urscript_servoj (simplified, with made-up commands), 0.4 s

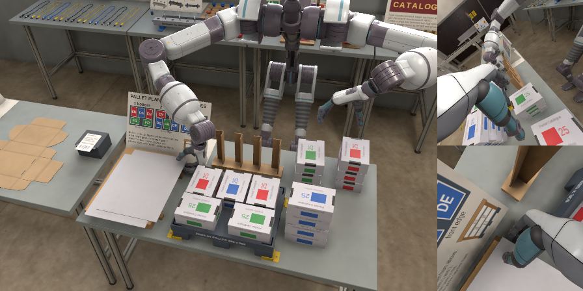R joints 107 53 -105 103 67 -84 -34, 635 -381 786, 0 -82 -57, 0 57 -82, 31, tips 22 32 153, 30 83 155, 6 84 155. L joints 114 74 -78 118 121 -73 -48, 554 265 1083, 0 -1 -100, 1 100 -1, 119, tips 21 14 152, 30 -129 154, 6 -130 155. Torso joints 435. Base. Camera 1796 176 2035, -70 -23 -67, -27 96 -5
right: servoj([1.8699, 0.9253, -1.8259, 1.8005, 1.1729, -1.4661, -0.5987])
right: rq_move(188)
right: set_thumb([0.022, 0.032, 0.153])
right: set_index([0.030, 0.083, 0.155])
right: set_middle([0.006, 0.084, 0.155])
left: servoj([1.9983, 1.2882, -1.3588, 2.0594, 2.1103, -1.2684, -0.8412])
left: rq_move(0)
left: set_thumb([0.021, 0.014, 0.152])
left: set_index([0.030, -0.129, 0.154])
left: set_middle([0.006, -0.130, 0.155])
set_torso([0.435])
set_base([0.000, 0.000, 0.0000])

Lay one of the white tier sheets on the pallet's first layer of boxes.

right: servoj([1.8703, 0.9250, -1.8260, 1.8003, 1.1728, -1.4670, -0.5983])
right: rq_move(211)
right: set_thumb([0.022, 0.037, 0.153])
right: set_index([0.030, 0.077, 0.155])
right: set_middle([0.006, 0.079, 0.155])
left: set_thumb([0.022, 0.014, 0.152])
left: set_index([0.030, -0.130, 0.154])
left: set_middle([0.006, -0.131, 0.155])
set_base([0.000, 0.000, 0.0001])
